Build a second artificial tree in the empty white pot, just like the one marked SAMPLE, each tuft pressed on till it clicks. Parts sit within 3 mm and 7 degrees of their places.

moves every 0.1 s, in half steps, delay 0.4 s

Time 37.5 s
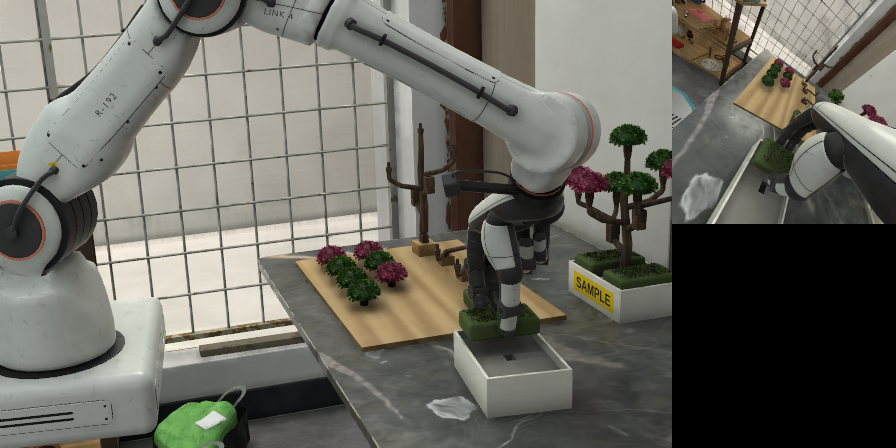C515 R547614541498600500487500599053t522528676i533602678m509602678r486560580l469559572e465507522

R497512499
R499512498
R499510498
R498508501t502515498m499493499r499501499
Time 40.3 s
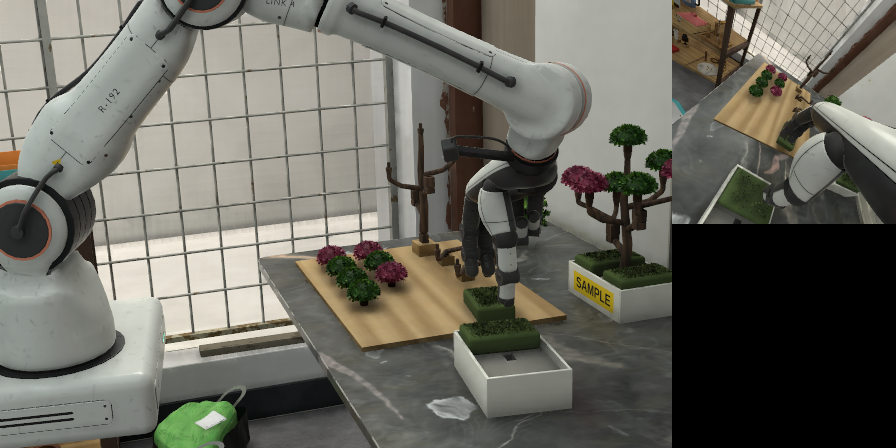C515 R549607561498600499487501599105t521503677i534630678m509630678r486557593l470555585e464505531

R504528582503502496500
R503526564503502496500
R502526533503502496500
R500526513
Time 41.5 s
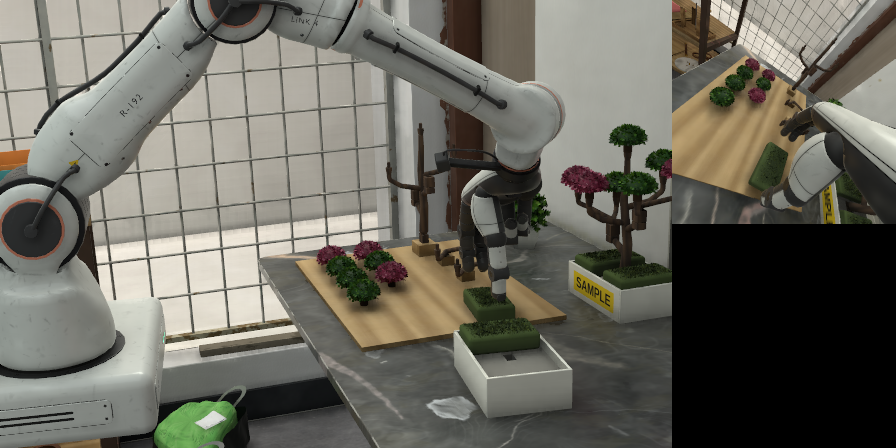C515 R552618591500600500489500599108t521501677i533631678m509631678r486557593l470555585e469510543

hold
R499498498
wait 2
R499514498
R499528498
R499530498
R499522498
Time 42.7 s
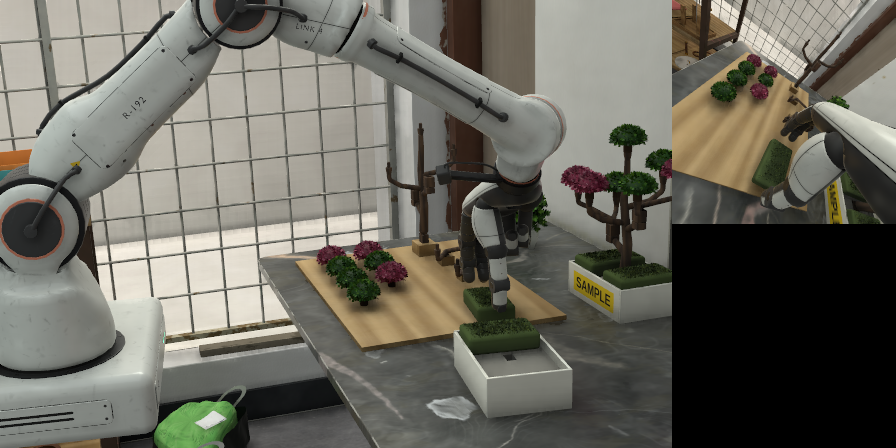C515 R552624591500600500489500599108t521501677i533631678m509631678r486557593l470555585e471512543

R499498498t500503500i500496500m500495500
Rm500495500
Rt500503500i500496500m500495500
Rt500503500i500496500m500495500
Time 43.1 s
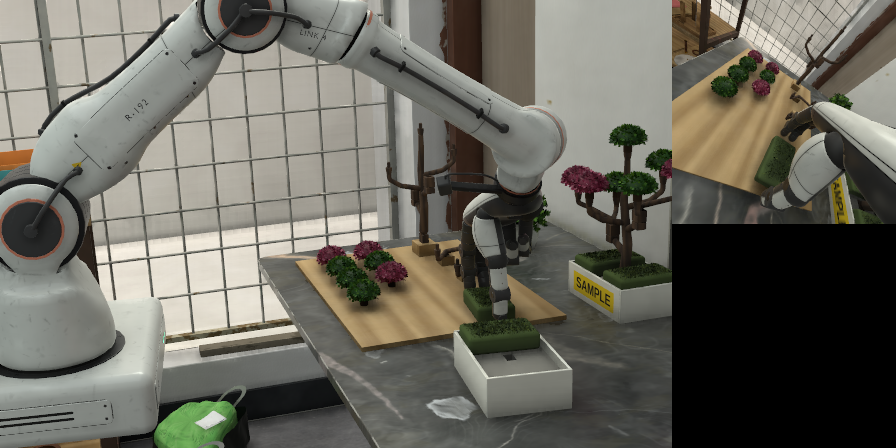C515 R552626591500600500489500599108t521501677i533631678m509631678r486557593l470555585e471513543

Rt500503500i500496500m500495500
Rt500503500i500496500m500495500
Rt500503500i500496500m500495500
R499496498t500499500i500496500m500500499
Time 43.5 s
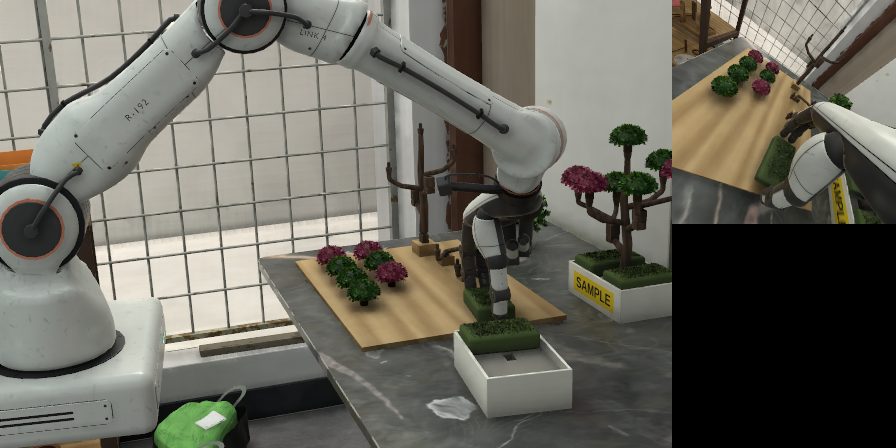C515 R552626591500600500489500599099t521505677i533626678m509624678r486557593l470555585e471513543

R498484496500502500500i500496500m500501500
R500468491500506500500i500496500
R499458469500518500500t500504500i500500499m500498500l500500499
R498456446500534500500t500510500i500498500m500495499r499500497l500500497
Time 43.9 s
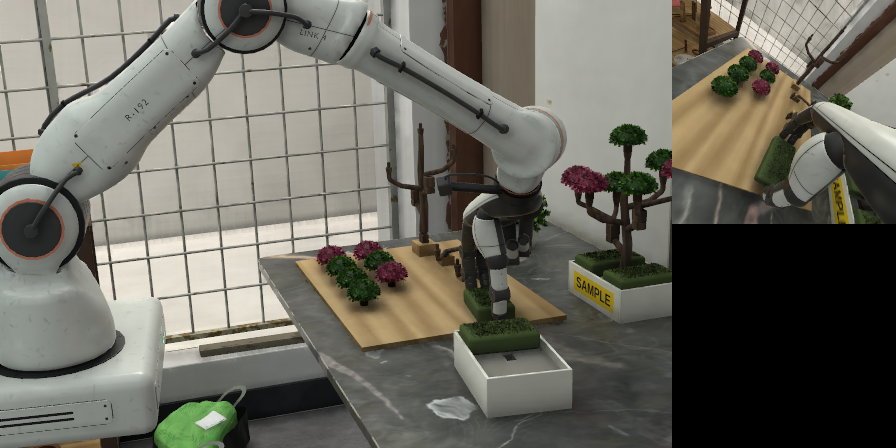C515 R552626591500600500489500599092t522507677i533620678m509619678r486557593l470555585e471513543

R498450426500548500500t501516500i500495500m500492499r500500496l501501496
R500448411500554500500i499493500r500500496l501501496
R501448409500556500500t500515500i499491500m500491499r500500496l501501496
R501450410498556501500r500500496l501501497
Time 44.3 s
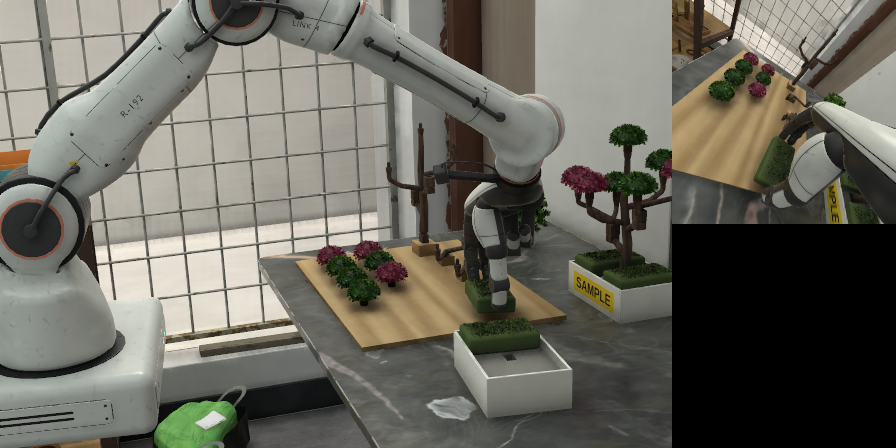C515 R552620587500600499499501600092t521506677i534619678m509620678r486557593l470556584e466507539

R500450407496554500500t500516500r500501496l500501497
R499454405497552499500r500501496l500501497
R498462399497552499500
R495478398498554501500t501516500r499501496l500501497
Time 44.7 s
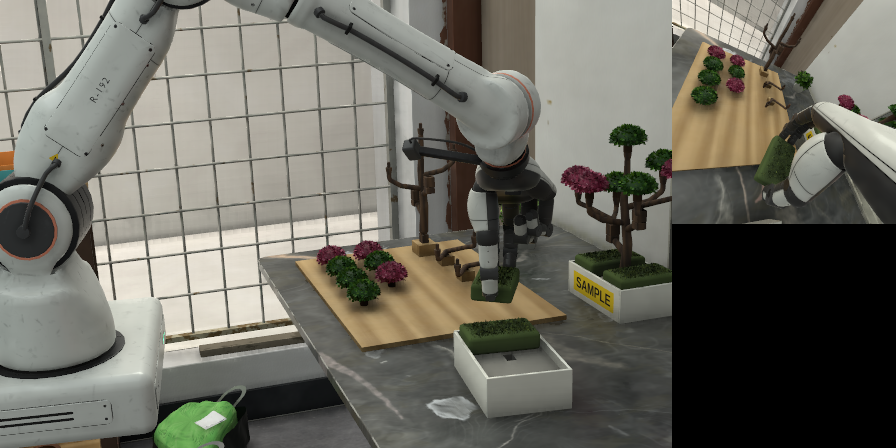C515 R552609568499600500540500592089t522508677i533618678m509618678r486557587l470557579e451495532

R497498397497558499500
R496518400497558499500
R494532410497556499500r500502498l500501498
R496538420497552499500
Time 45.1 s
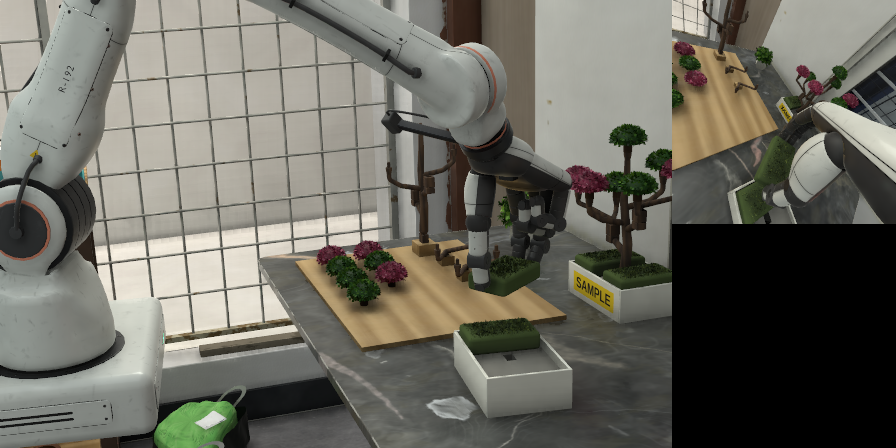C515 R552600547499600500573500568089t521508677i533618678m509618678r486558583l470558575e439489528

R495540441497540499500
R496538463495526498500
R498530483495512498500
R498522496
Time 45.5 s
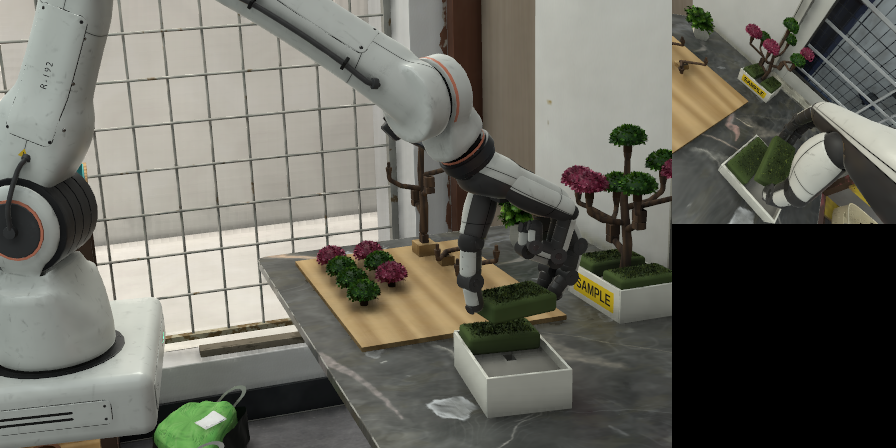C515 R551605526499600502595500530089t521508677i533618678m509618678r486560580l469560572e434488526

R498512501
R498506501
hold
hold
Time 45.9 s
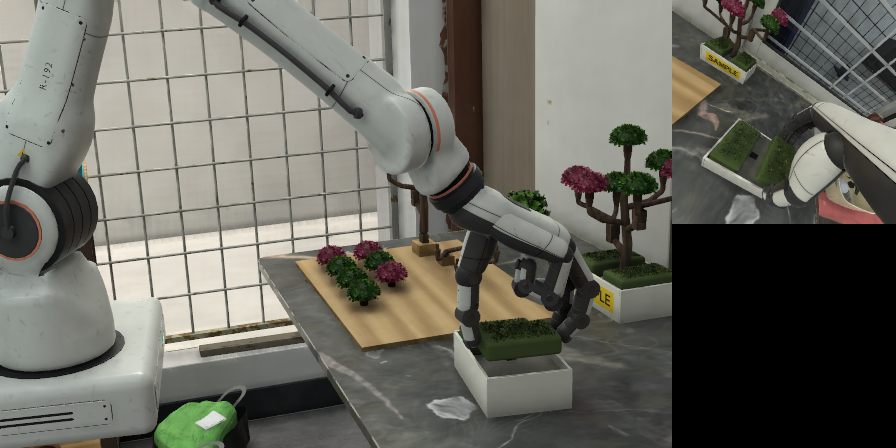C515 R551612519500600501599500513089t521508677i533618678m509618678r486560579l469560572e436488525

hold
hold
hold
R499498503
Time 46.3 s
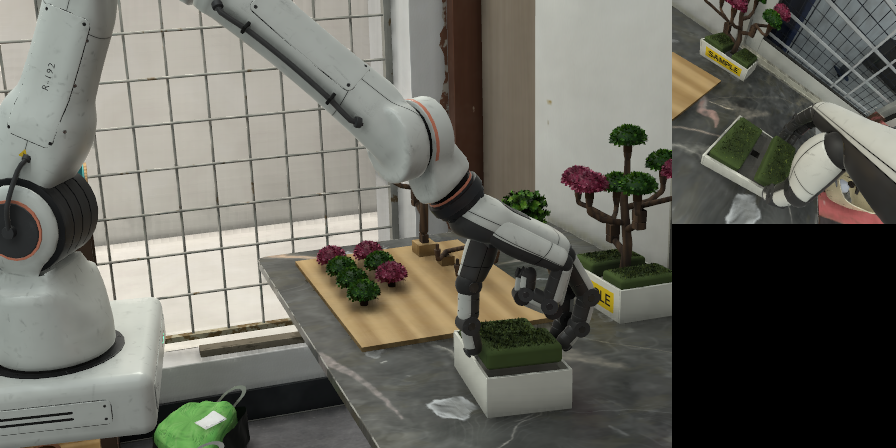C515 R551614519500600500599500514089t521508677i533618678m509618678r486560579l469560572e436488525

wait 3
R500502500498502501500
R504504500496502500500
hold
hold
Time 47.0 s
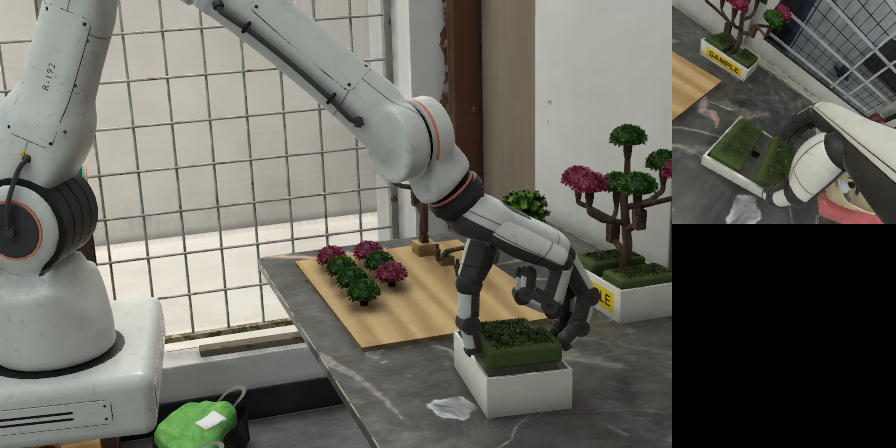C515 R551614519500600500599500514089t521508677i533618678m509618678r486560579l469560572e436488525

R498502501
R500508500
R499512498
R497512499
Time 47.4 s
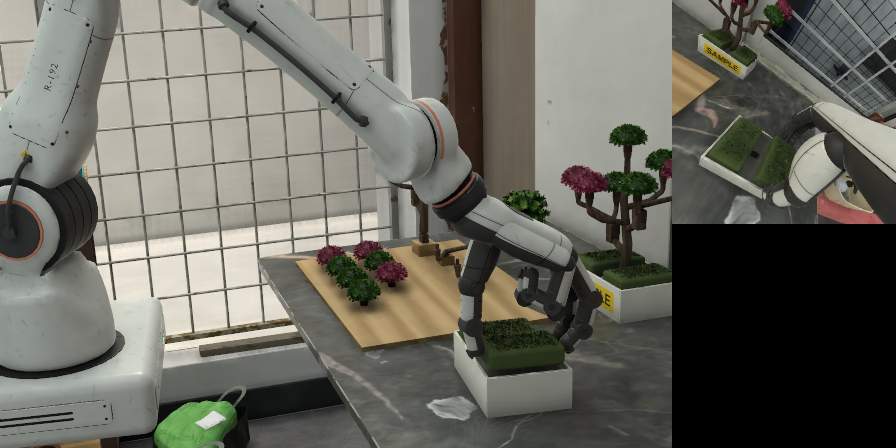C515 R552614519500600498599500513089t521508677i533618678m509618678r486560579l469560572e437489525

R498510501
R498510501
hold
R497504499t501512500i500494500m500494500
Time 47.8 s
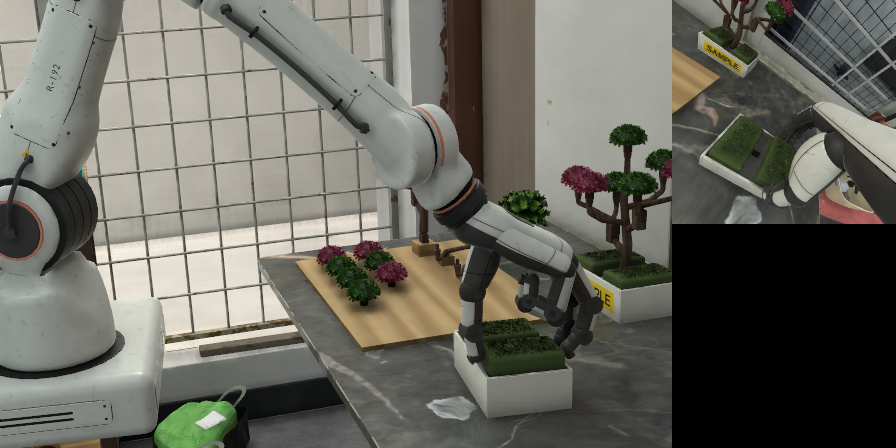C515 R552617519500600498599500513089t521508677i533618678m509618678r486560579l469560572e439489525

Rt500504500i500498500m500498500
Rt500499500i500501500m500501500
Rt500499500i500502500m500502500
Rt500499500i500502500m500502500
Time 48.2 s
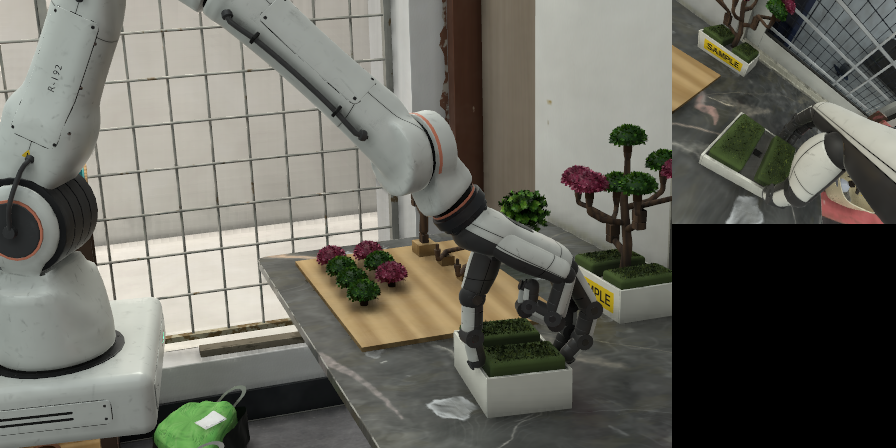C515 R552618519500600498599500513089t522508677i533618678m509618678r486560579l469560572e440490525

Rt500498500i500502500m500502500
Rt500494500i500508500m500507500r500499502l500499502
Rt500492500i500512500m500511500r500496504
Rt500493500i500509500m500508500r500498509l501497507
Rt500498500i500502500m500503500r500499506l502496506
